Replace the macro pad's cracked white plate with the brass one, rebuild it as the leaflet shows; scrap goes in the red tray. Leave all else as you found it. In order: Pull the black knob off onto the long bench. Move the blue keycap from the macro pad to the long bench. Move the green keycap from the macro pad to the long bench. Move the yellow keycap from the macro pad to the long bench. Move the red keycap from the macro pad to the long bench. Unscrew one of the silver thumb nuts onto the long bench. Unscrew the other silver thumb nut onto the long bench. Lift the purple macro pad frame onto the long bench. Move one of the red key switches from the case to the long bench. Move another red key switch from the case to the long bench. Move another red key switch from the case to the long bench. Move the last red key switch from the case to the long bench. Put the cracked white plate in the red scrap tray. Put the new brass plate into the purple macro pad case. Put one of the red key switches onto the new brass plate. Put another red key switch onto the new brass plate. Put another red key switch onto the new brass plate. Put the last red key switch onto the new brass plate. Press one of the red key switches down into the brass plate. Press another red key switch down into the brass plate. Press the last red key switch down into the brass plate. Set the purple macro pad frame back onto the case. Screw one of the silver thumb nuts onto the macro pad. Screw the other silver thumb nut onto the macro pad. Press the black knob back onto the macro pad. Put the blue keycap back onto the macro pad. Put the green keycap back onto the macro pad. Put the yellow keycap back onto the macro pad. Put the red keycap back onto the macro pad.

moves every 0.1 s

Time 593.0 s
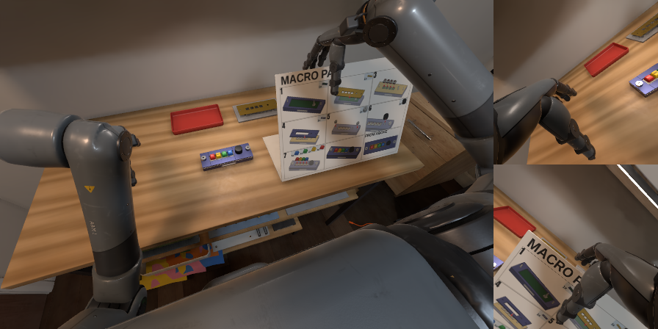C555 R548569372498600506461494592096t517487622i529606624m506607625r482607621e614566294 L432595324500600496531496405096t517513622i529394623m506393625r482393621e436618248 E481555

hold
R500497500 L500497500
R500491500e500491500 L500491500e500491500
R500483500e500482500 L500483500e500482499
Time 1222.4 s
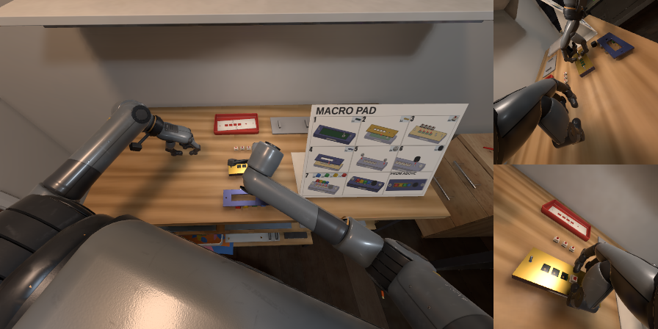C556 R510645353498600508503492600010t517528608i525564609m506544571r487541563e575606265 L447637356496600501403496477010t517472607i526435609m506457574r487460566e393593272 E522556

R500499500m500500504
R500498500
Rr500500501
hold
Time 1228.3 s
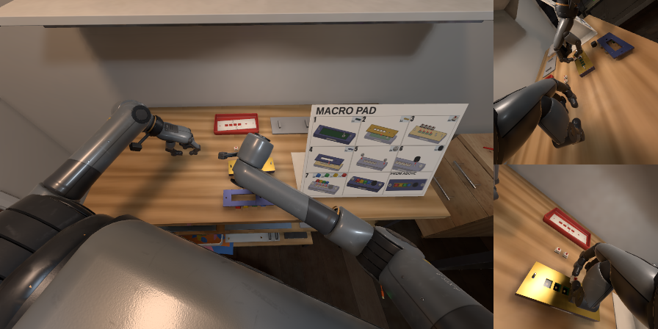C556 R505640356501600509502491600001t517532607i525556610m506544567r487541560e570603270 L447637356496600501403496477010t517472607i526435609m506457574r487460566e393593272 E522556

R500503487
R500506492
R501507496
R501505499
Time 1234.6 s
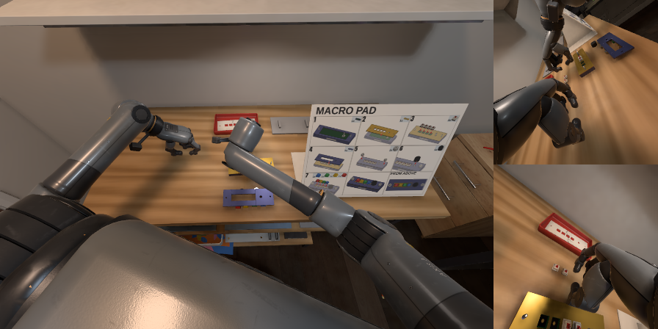C556 R500640370502600508505492600009t517528608i526564609m506544574r487540566e560598278 L447637356496600501403496477010t517472607i526435609m506457574r487460566e393593272 E522556

R495510517e496484515
R496513514e497485512
R499514508e498491507
R500513503e501496503
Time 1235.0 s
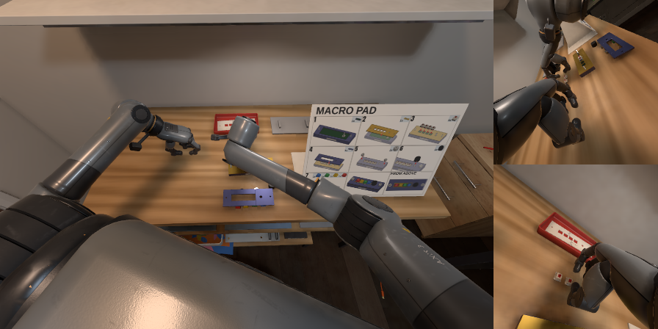C556 R498644375502600508505492600009t517528608i526564609m506544574r487540566e558592283 L447637356496600501403496477010t517472607i526435609m506457574r487460566e393593272 E522556

R500511500e502498501
R501508500e502497501
R501504500e502498501
Re501500500
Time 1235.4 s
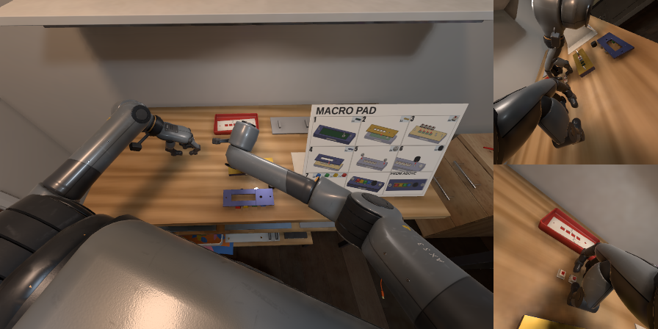C556 R499648376502600509505491599009t517528608i526564609m506544574r487540566e558591284 L447637356496600501403496477010t517472607i526435609m506457574r487460566e393593272 E522556

hold
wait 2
Rt500505500i499495500
hold
Rt500504500i499495500
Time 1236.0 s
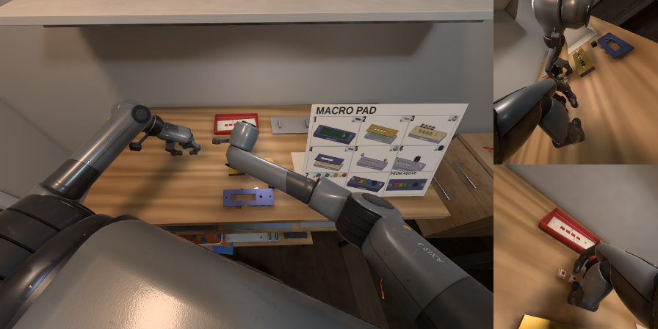C556 R499648376502600509505491599004t517532608i525561609m506544574r487540566e558591284 L447637356496600501403496477010t517472607i526435609m506457574r487460566e393593272 E522556

Ri499495500
Rt500501500i499495500
Rt500498499i500499499
Rt501501499i500498498m500500498r500500498
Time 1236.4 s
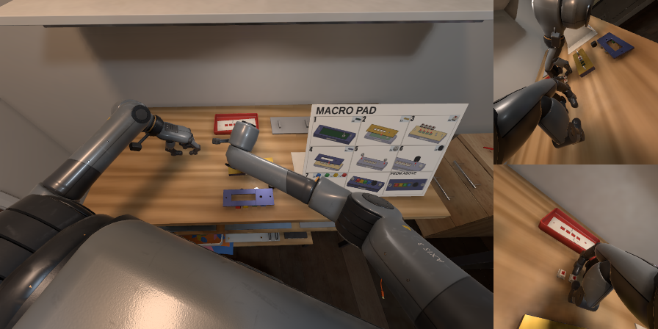C556 R498648376502600509505491599002t517532608i525557610m506544574r487540566e558591284 L447637356496600501403496477010t517472607i526435609m506457574r487460566e393593272 E522556

Rt501502498m500500497r500500497
Rt501504499i500496499
Rm500500497r500500497
Rt500503499m500500497r500500497
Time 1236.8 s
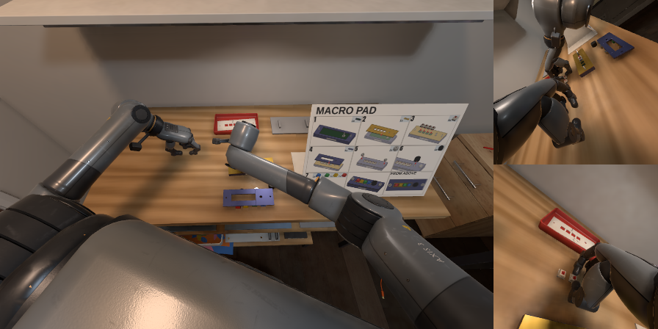C556 R499648376502600509505491599002t517532607i525557609m506544571r487540563e558591284 L447637356496600501403496477010t517472607i526435609m506457574r487460566e393593272 E522556

Rm500500497
Rm500500497r500501498
hold
hold
R499496499
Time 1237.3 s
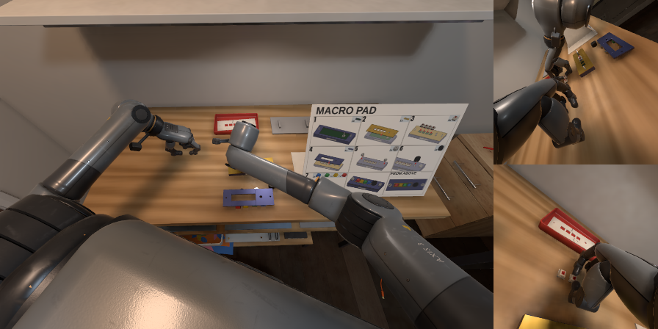C556 R499648376502600509505491599002t517532608i525557609m506544567r487541560e558591284 L447637356496600501403496477010t517472607i526435609m506457574r487460566e393593272 E522556

R499492499
R500487499
R501484498
R501485494
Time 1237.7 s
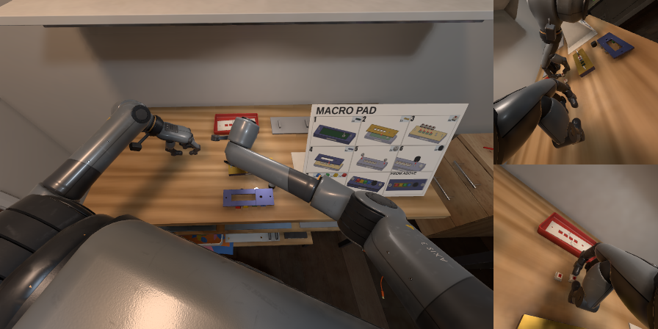C556 R498643375502600509505491599002t517532608i525557609m506544567r487541560e560591284 L447637356496600501403496477010t517472607i526435609m506457574r487460566e393593272 E522556

R501489489500499500500
R502493485
R502496483500498500500
R502498483
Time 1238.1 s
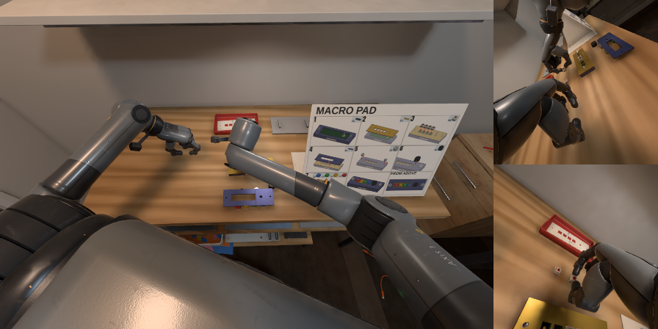C556 R499640370501600509504491600002t517532608i525557609m506544567r487541560e565592282 L447637356496600501403496477010t517472607i526435609m506457574r487460566e393593272 E522556

R501499483500499500500e512503495
R501499483500499500500
R502500482
R501500482
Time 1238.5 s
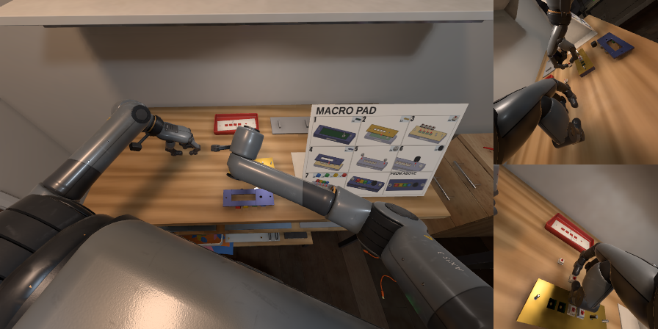C556 R500640362501600510502490600002t517532608i525557609m506544567r487541560e570595279 L447637356496600501403496477010t517472607i526435609m506457574r487460566e393593272 E522556

R500500483
R501501483
R502502483
R502505487
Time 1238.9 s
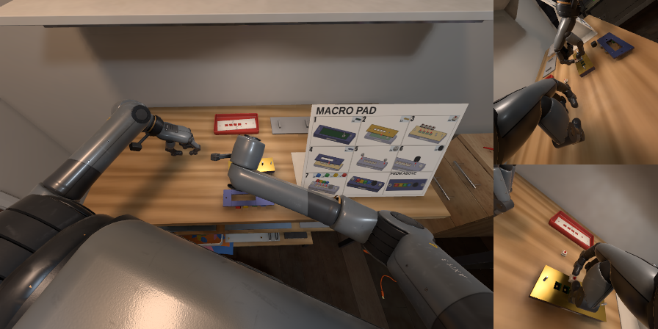C556 R500640355501600510502490600002t517532608i525557609m506544567r487541560e573597276 L447637356496600501403496477010t517472607i526435609m506457574r487460566e393593272 E522556

R501507492
R500507497
R500506499
hold
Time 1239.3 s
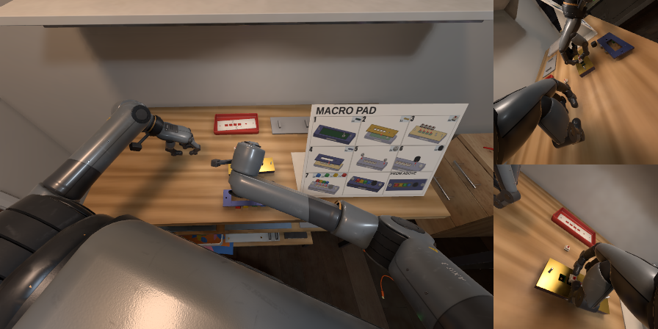C556 R500642353501600509502491600002t517532608i525557609m506544567r487541560e573599274 L447637356496600501403496477010t517472607i526435609m506457574r487460566e393593272 E522556

hold
hold
R501500500499500501500
R501501500
R501501499499500502500
